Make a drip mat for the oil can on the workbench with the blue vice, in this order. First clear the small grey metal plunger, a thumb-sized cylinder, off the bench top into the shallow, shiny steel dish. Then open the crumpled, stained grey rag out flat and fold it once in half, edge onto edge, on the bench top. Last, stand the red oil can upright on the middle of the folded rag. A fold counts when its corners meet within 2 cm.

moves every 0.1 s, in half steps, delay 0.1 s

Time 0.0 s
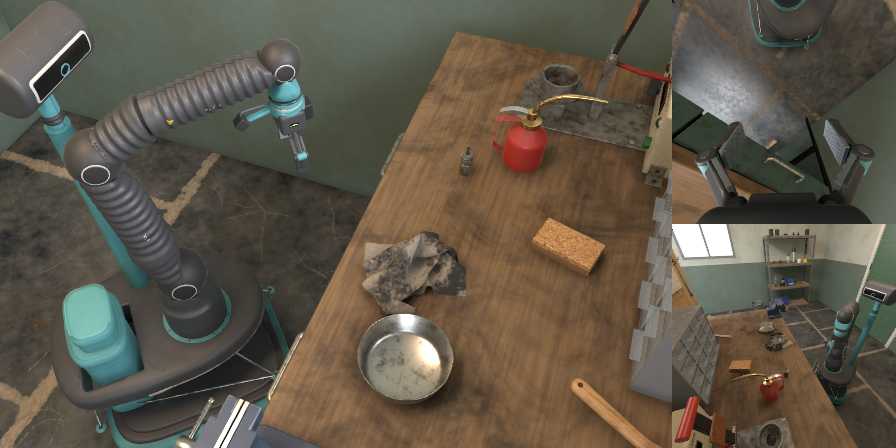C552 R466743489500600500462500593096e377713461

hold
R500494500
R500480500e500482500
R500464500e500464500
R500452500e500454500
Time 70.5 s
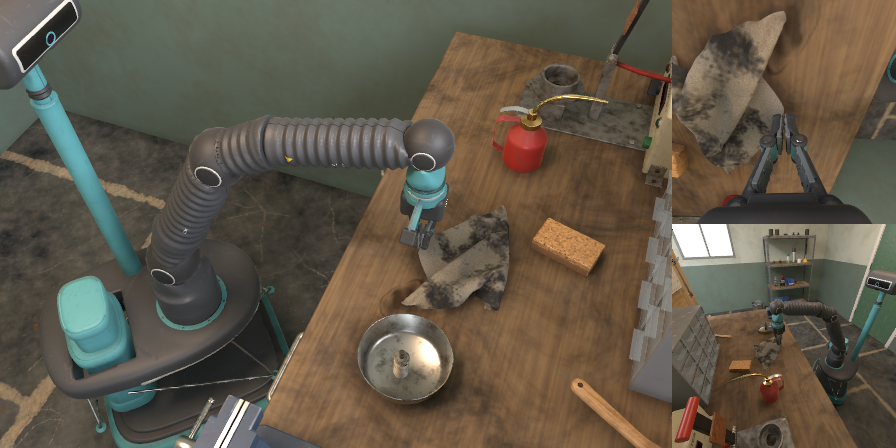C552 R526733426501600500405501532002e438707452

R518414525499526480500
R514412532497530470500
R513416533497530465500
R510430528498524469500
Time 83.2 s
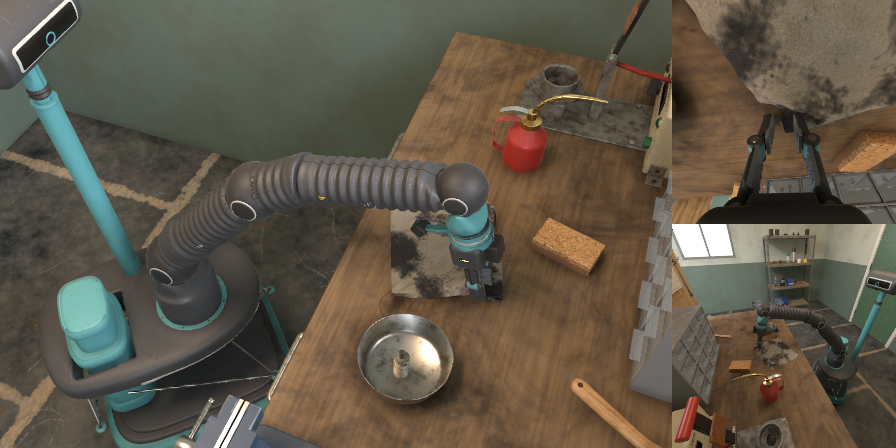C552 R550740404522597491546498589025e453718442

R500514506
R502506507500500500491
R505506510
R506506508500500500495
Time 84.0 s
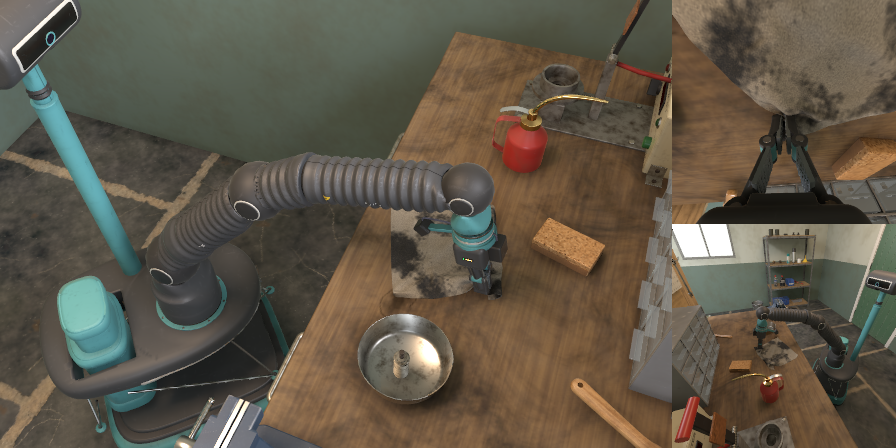C552 R551742406521598492546498589003e454719442

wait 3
R499490504498500496500
R496472507498500490500
R492452512496500486500
R491444513495500485500
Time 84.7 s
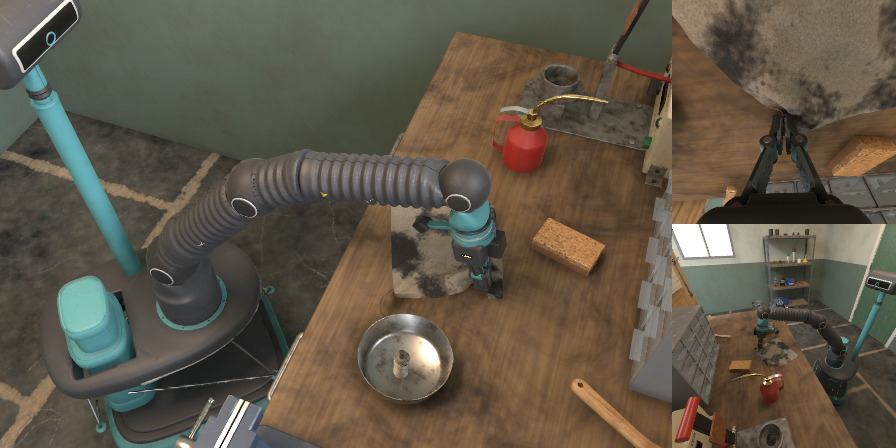C552 R551740407524597491545497589002e452717444

R490442518495500485500
R488444519498500487500
R492456517498500490500
R495472512498500493500
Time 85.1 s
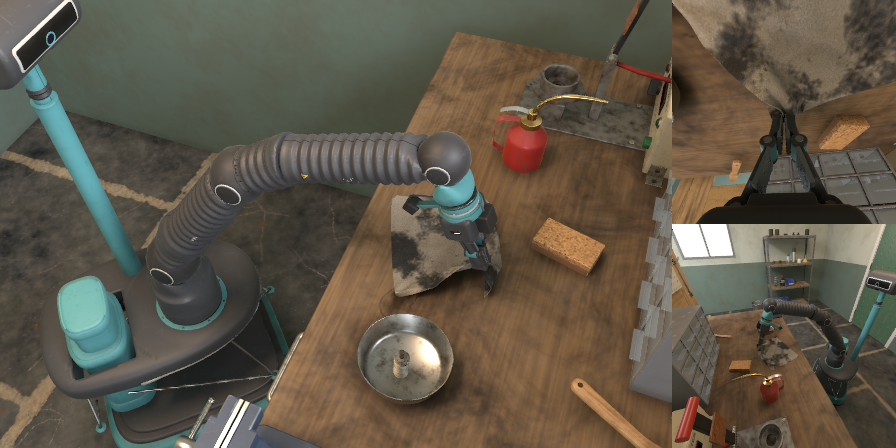C552 R549728410533594488545495589002e446712447

R497486506
hold
hold
hold
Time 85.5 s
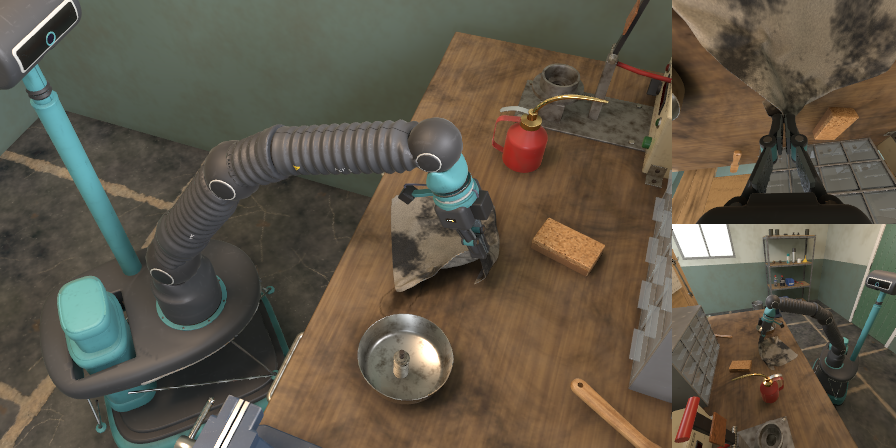C552 R548724412536592488545494589002e444711448

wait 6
R500502500497494492500
R499506501495486482500
R496506502492482476500
R497508500489482474500
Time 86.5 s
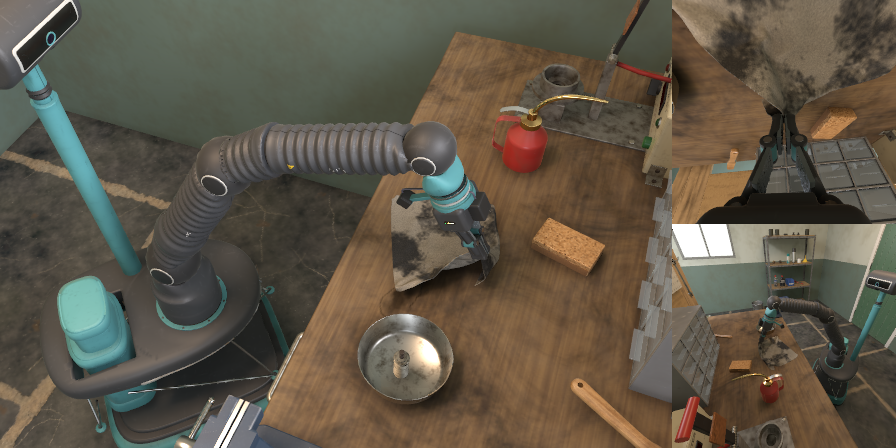C552 R548725412542590488540493591002e439708449

R497508500489482474500
R496508499489482474500
R496510499487484475500
R496508502487486475500
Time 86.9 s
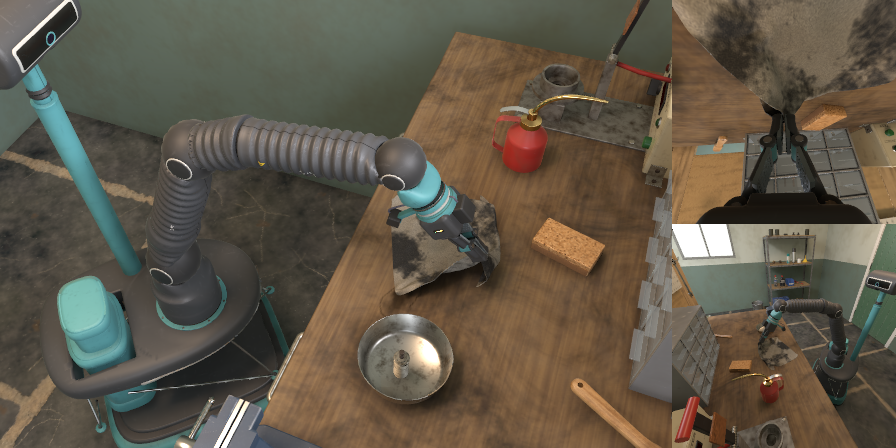C552 R548727412559580488527495596002e426701453

R497506500488488478500
R496506499490490481500
hold
R500500500498498496500
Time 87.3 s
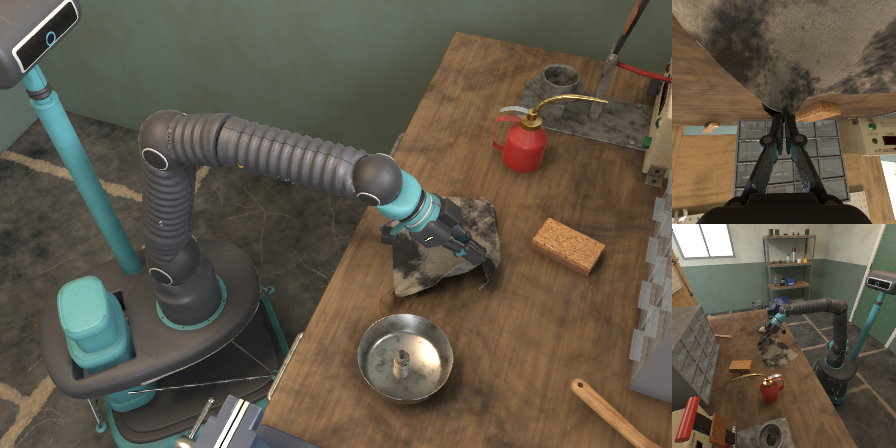C552 R547729412572568487518500598002e416699456

hold
R500500500
hold
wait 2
R490512505
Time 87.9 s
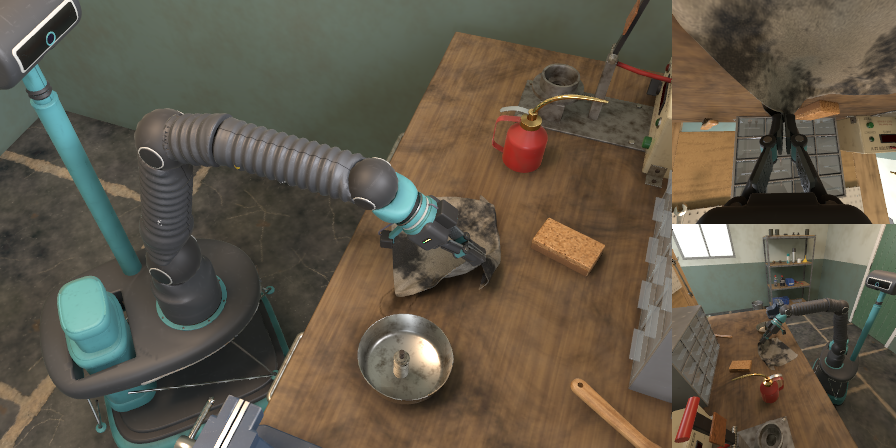C552 R547729412574567488517500599002e416698456

R481522510500498503500
R474526514500498506500
R470526516502500507500
R467522519502502513500
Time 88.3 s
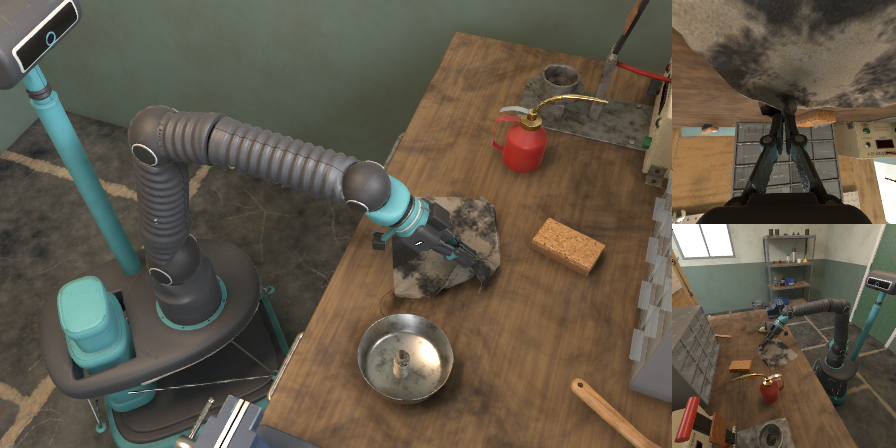C552 R543733414572568488516500599002e413698457

R467522519504500520500
R473520516504500522500
R478516512503500521500
R489510509501500514500
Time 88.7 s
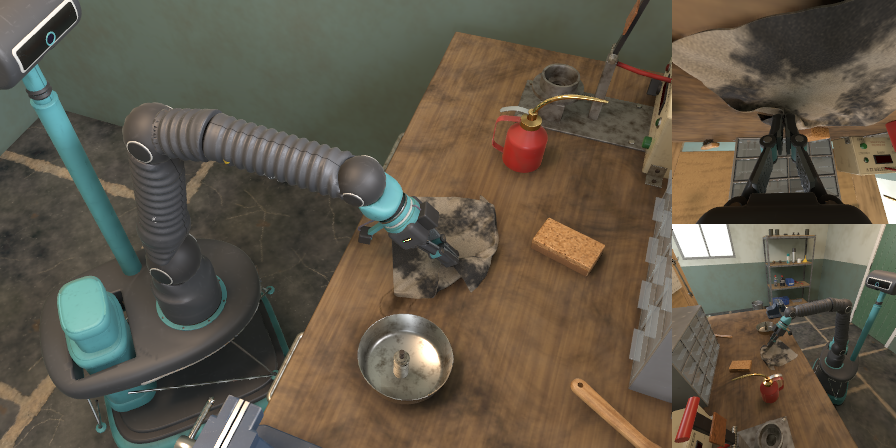C552 R537738418563577490517500599002e410697459

R496502504
R499500501501500501500
hold
hold
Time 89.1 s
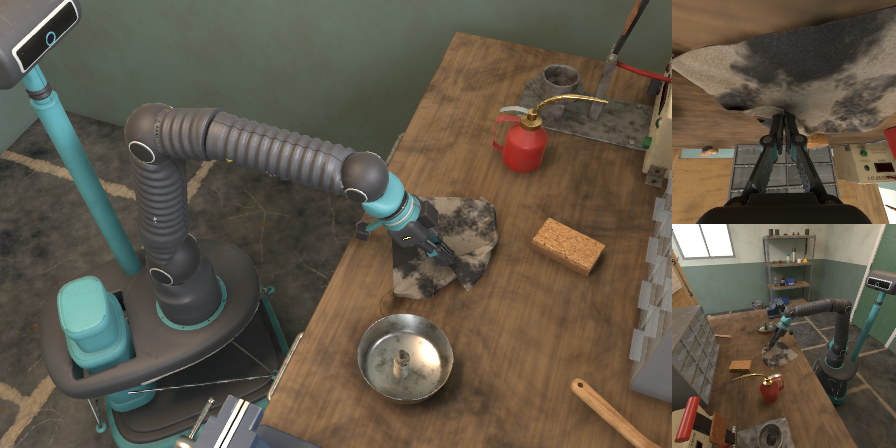C552 R536739419559580490517500599002e411697459

hold
R499504501502500507500
R496510504502500513520
R496508504501500511500
hold
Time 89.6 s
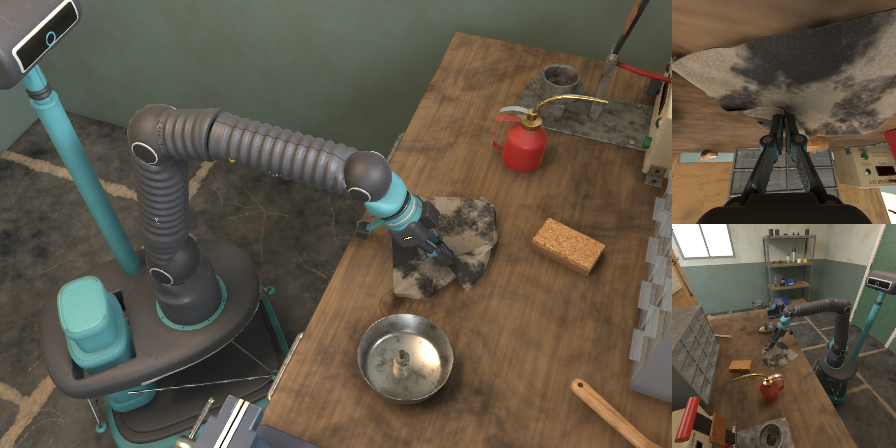C552 R535740419556583491517500599002e413698458

R497500500
hold
R497500500
R497500500
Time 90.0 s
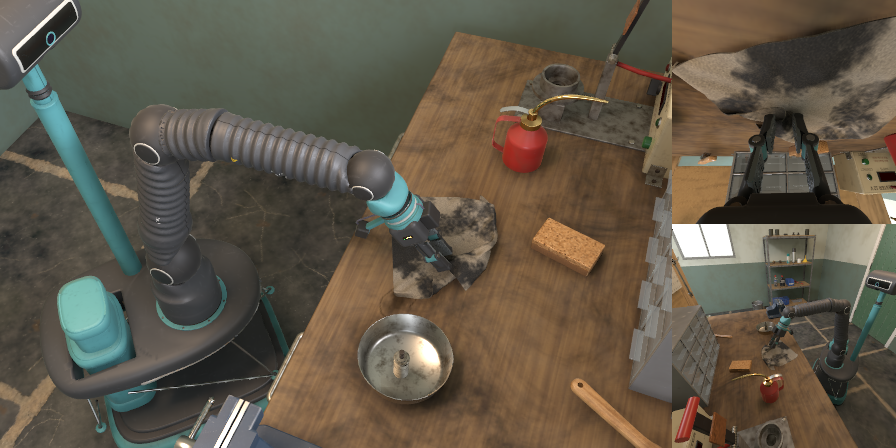C552 R535740419554584491517500599022e413698458

hold
hold
hold
R500478503502498507500
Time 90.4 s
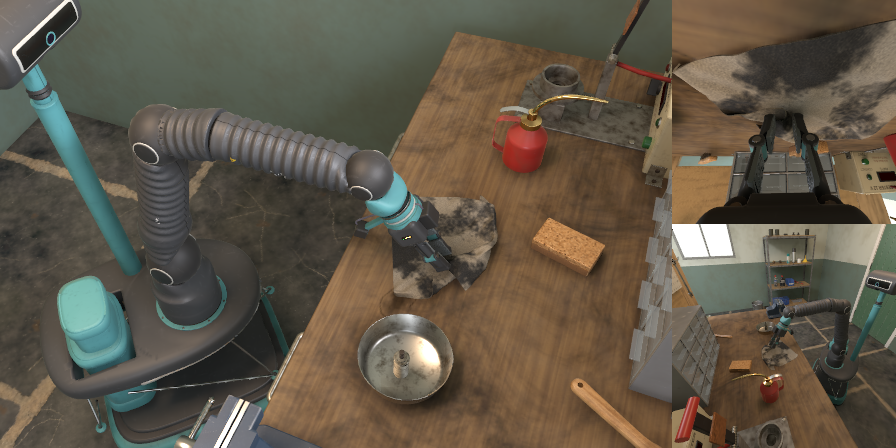C552 R534740419554584491517500599022e413698458

R503458508501494514504
R509444516490474520500
R515442525477452525500
R517452532469432526500
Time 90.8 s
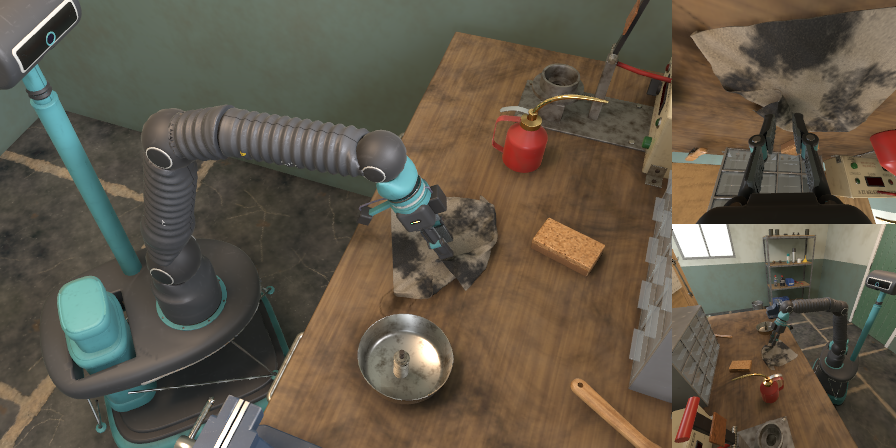C552 R535731422545589493504506600024e418699457

R520470534466418523500
R520482534467410519500
R520488534468410514500
R520492534470410513500
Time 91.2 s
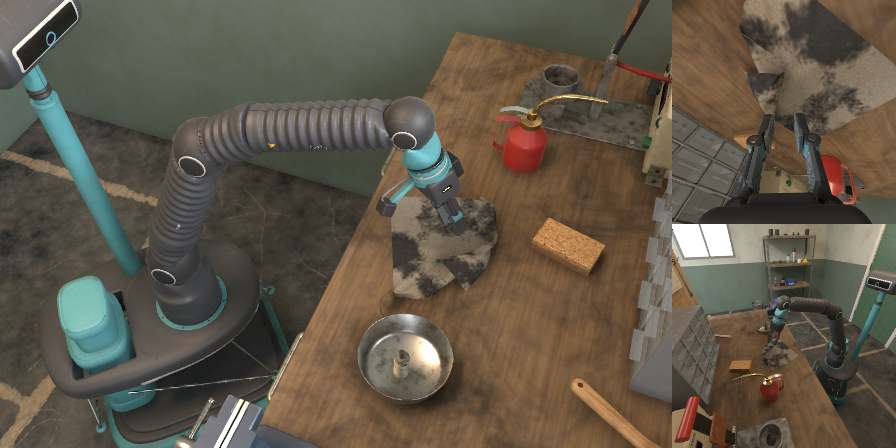C552 R539725428535594494446525580026e431703455

R520494534470408513500
R520496534471408511500
R520498537472408510500
R523502540474406508500
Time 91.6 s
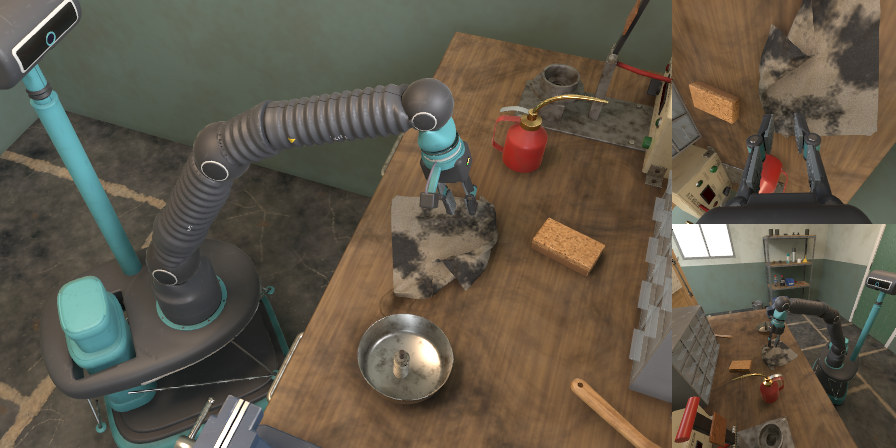C552 R544723436530595495407530523026e439707456

R525504538475406507500
R525506541475406504500
R526512543475406504500
R529514545475406501500
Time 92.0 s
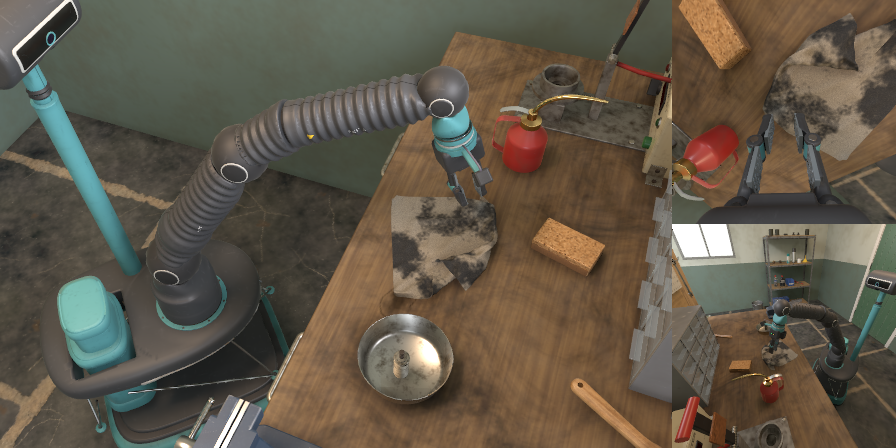C552 R549724444528596496414523454026e446711458

R532518545476410500500
R528516544477418498500
R523516537480430498500
R515510525487450499500
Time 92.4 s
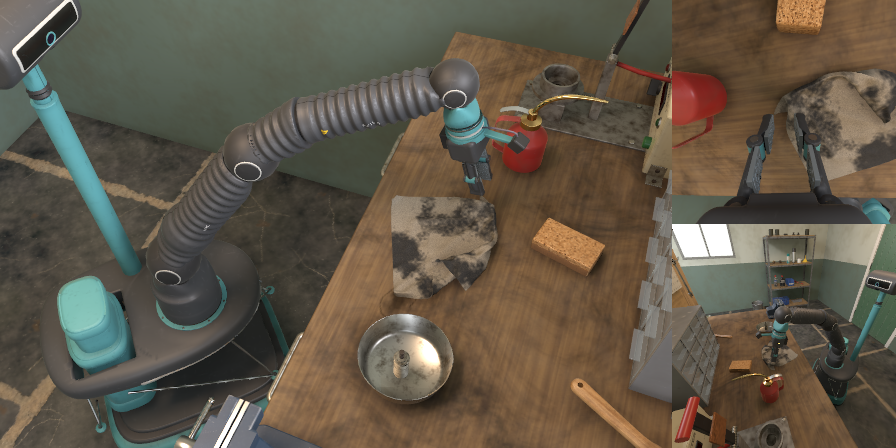C552 R555728453529596497458510410026e451713461

R509506514492468500500
R505504507496484499500
hold
hold
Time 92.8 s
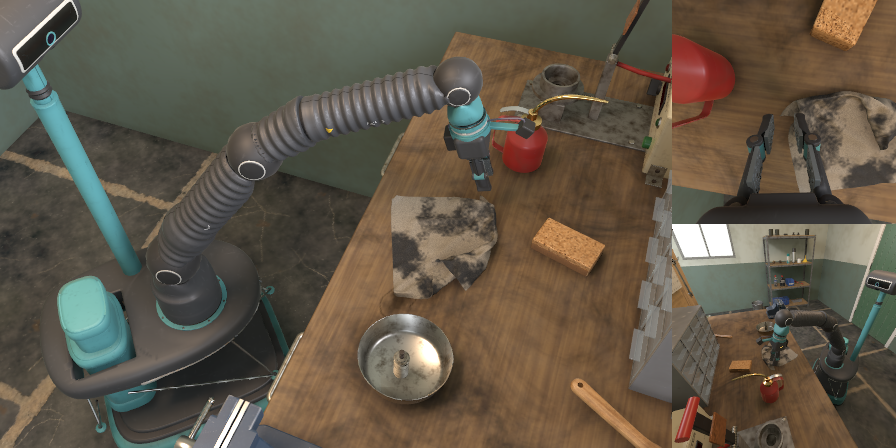C552 R557729456530595498478505403026e452714462

hold
R506520503502504507500
R512540505504506514500
R512552505502504515500
R506546503502502513500
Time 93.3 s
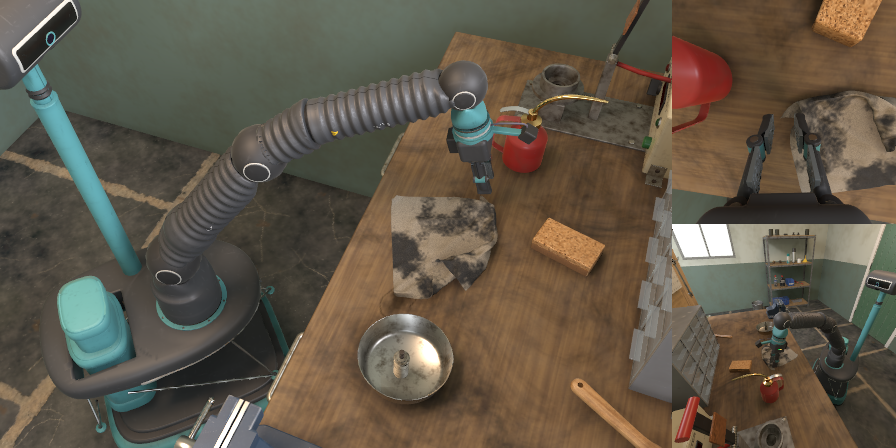C552 R558734457525597499475505403026e455716462

R503540503501502511500
R503534500500502508491
R498518496
R497508492500500500483
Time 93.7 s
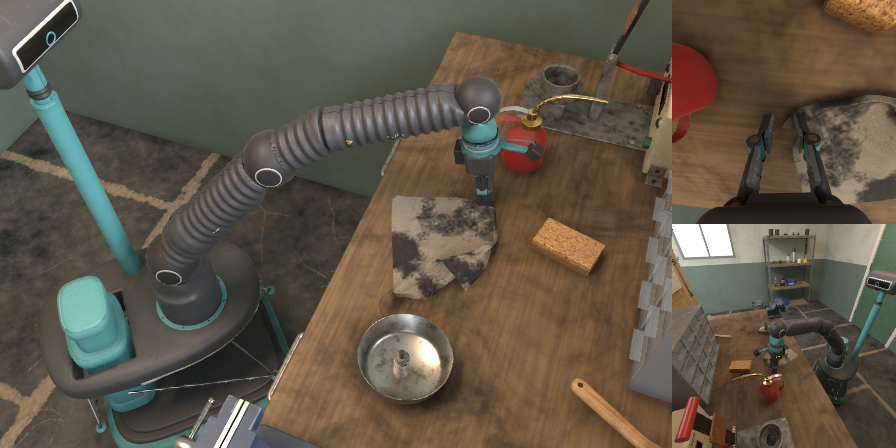C552 R559742457518598499474504404026e459719462

R498508493
R498506493501500501495
R498506490
R499506489
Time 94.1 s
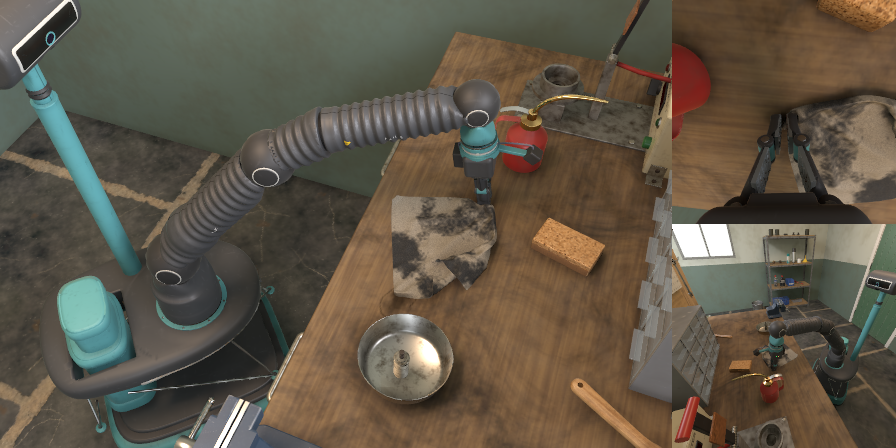C552 R558742456518598499474504404003e458718462

hold
hold
R501506499499500499490
hold
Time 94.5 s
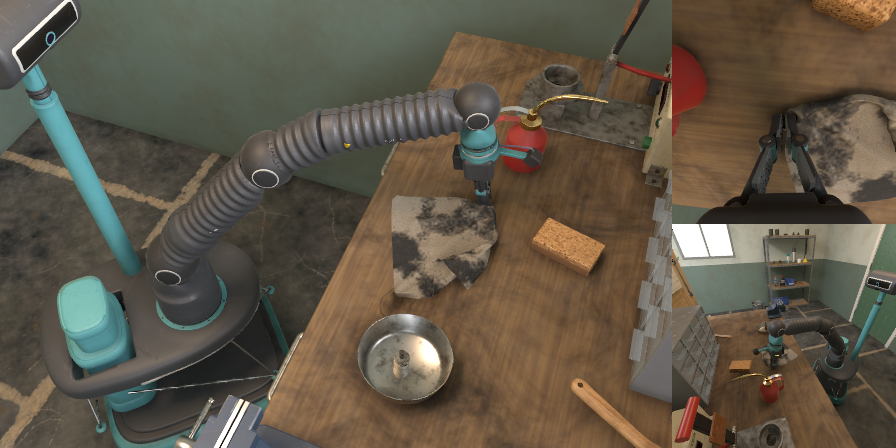C552 R558742455517598500474504404003e458718461

R501506499499500501500
hold
hold
hold
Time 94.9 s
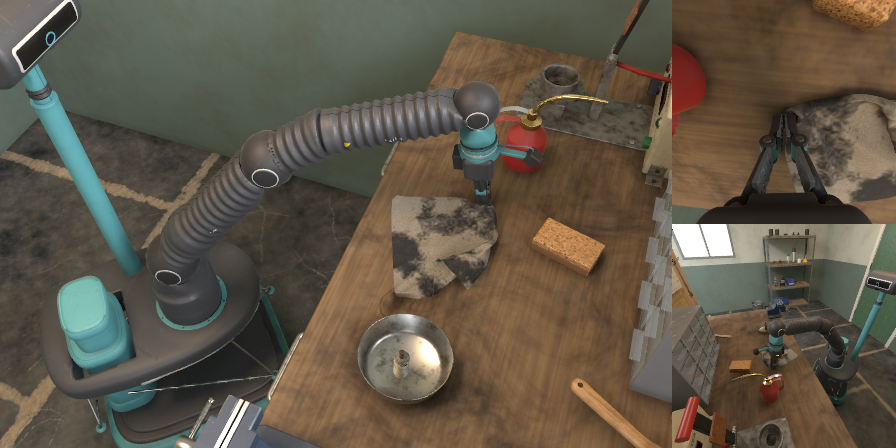C552 R558742455517598499474504404002e458718461

R504500498503518497500
R508492500507538493500
R513480504512562487500
R513470506518580483500
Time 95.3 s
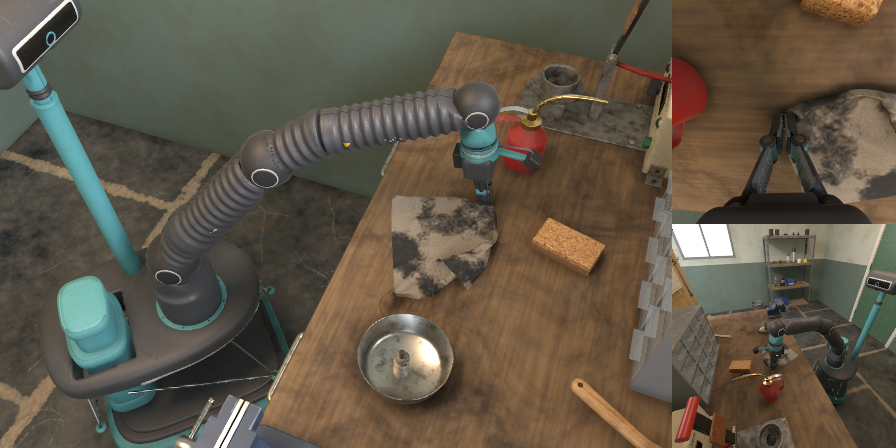C552 R559742455519598499462507408002e457718461

R514466505525594482500
R511466502530600481500
R510470498532604483500
R507472495535604485500
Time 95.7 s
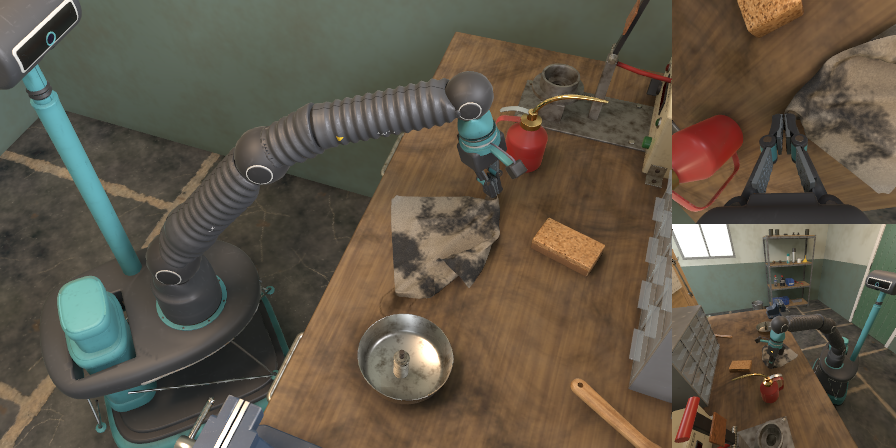C552 R562735455531595499416526452002e455716462

R507476493537602485500
R504474493542600484500
R505476494543600485500
R504476493545600486500
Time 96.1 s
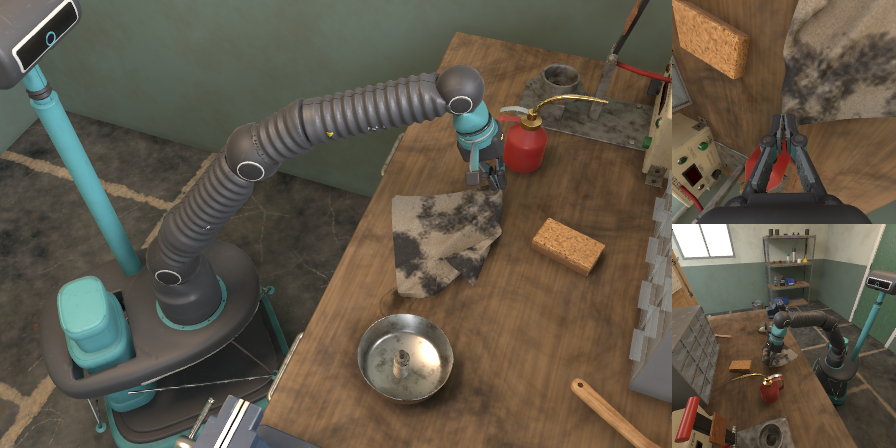C552 R563730454540592498412539528002e451713462

R504480493546600488500
R502482491548598489500
R501484493549598490500
R500484492551598492500
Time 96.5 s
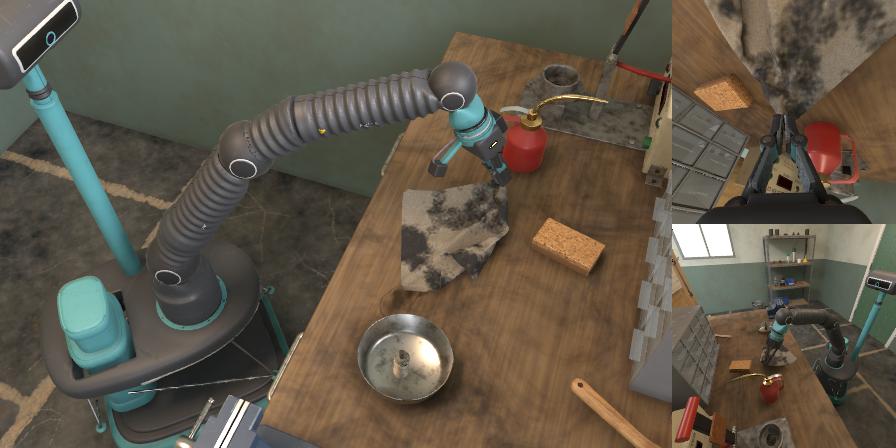C552 R564725453546589497460524588002e449712461

R498486493552598493500
R498488493552594493500
R498490496546584493500
R498490496541572494500
